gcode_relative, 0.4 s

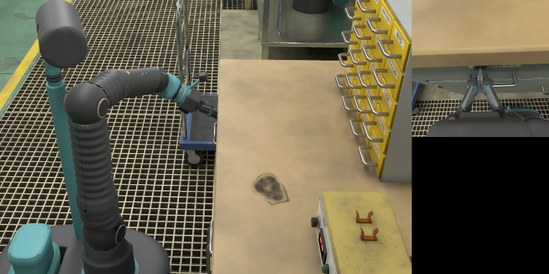R 385 350 90, 84 0 -54, 0 -100 0, 0. Camera 402 -1144 1044, -3 82 -57, 100 4 0

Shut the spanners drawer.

G91 G1 X4.5 Y0.0 Z0.1
